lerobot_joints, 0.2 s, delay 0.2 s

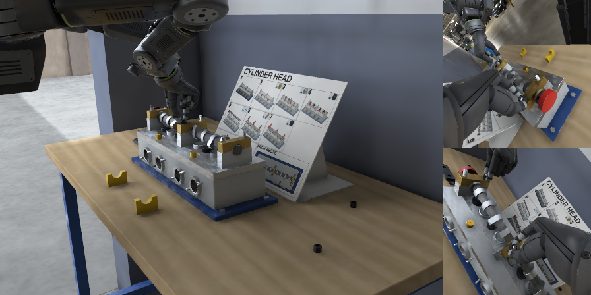R joints 97 34 -118 125 40 -60 89, 449 -46 172, 0 -1 -100, 93 37 0, 4, tips 12 28 104, 14 51 106, 5 38 53, -8 36 47, -18 35 43. L joints 87 42 -104 82 128 -66 -85, 506 153 172, 0 1 -100, 36 93 1, 4, tips 14 -28 104, 13 -51 106, 6 -38 53, -9 -36 47, -18 -35 43. Torso joints 832. Base. Camera -41 -1058 442, 49 82 -30, 85 -52 -3
{"right_j1.pos": 96.8, "right_j2.pos": 33.8, "right_j3.pos": -118.3, "right_j4.pos": 124.7, "right_j5.pos": 39.5, "right_j6.pos": -59.7, "right_j7.pos": 88.7, "right_grip.pos": 5, "right_thumb_x.pos": 12.4, "right_thumb_y.pos": 27.7, "right_thumb_z.pos": 104.2, "right_index_x.pos": 13.7, "right_index_y.pos": 50.7, "right_index_z.pos": 106.3, "right_middle_x.pos": 5.4, "right_middle_y.pos": 38.0, "right_middle_z.pos": 52.8, "right_ring_x.pos": -8.4, "right_ring_y.pos": 35.7, "right_ring_z.pos": 46.8, "right_little_x.pos": -18.1, "right_little_y.pos": 34.9, "right_little_z.pos": 42.6, "left_j1.pos": 87.3, "left_j2.pos": 41.9, "left_j3.pos": -104.3, "left_j4.pos": 81.8, "left_j5.pos": 128.3, "left_j6.pos": -65.9, "left_j7.pos": -84.8, "left_grip.pos": 5, "left_thumb_x.pos": 14.3, "left_thumb_y.pos": -27.7, "left_thumb_z.pos": 104.3, "left_index_x.pos": 13.2, "left_index_y.pos": -51.0, "left_index_z.pos": 106.1, "left_middle_x.pos": 5.6, "left_middle_y.pos": -37.7, "left_middle_z.pos": 52.6, "left_ring_x.pos": -8.7, "left_ring_y.pos": -35.9, "left_ring_z.pos": 47.3, "left_little_x.pos": -18.3, "left_little_y.pos": -34.9, "left_little_z.pos": 43.2, "t1.pos": 831.6, "forward.pos": 0.0, "left.pos": 0.0, "turn_left.pos": 0.0}

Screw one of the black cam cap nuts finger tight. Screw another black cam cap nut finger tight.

{"right_j1.pos": 109.1, "right_j2.pos": 33.4, "right_j3.pos": -133.5, "right_j4.pos": 116.6, "right_j5.pos": 64.1, "right_j6.pos": -20.1, "right_j7.pos": 37.5, "right_grip.pos": 15, "right_thumb_x.pos": 12.3, "right_thumb_y.pos": 21.8, "right_thumb_z.pos": 104.2, "right_index_x.pos": 13.3, "right_index_y.pos": 56.8, "right_index_z.pos": 105.4, "right_middle_x.pos": 5.4, "right_middle_y.pos": 38.6, "right_middle_z.pos": 54.3, "right_ring_x.pos": -8.9, "right_ring_y.pos": 35.2, "right_ring_z.pos": 47.2, "right_little_x.pos": -17.8, "right_little_y.pos": 34.9, "right_little_z.pos": 42.6, "left_j1.pos": 96.0, "left_j2.pos": 50.9, "left_j3.pos": -116.6, "left_j4.pos": 100.4, "left_j5.pos": 113.1, "left_j6.pos": -35.3, "left_j7.pos": -38.0, "left_grip.pos": 15, "left_thumb_x.pos": 14.2, "left_thumb_y.pos": -22.0, "left_thumb_z.pos": 104.3, "left_index_x.pos": 12.3, "left_index_y.pos": -56.9, "left_index_z.pos": 105.1, "left_middle_x.pos": 5.6, "left_middle_y.pos": -37.2, "left_middle_z.pos": 53.3, "left_ring_x.pos": -8.8, "left_ring_y.pos": -36.1, "left_ring_z.pos": 47.1, "left_little_x.pos": -18.1, "left_little_y.pos": -34.4, "left_little_z.pos": 44.7, "t1.pos": 831.4, "forward.pos": 0.2, "left.pos": 0.1, "turn_left.pos": 0.0}
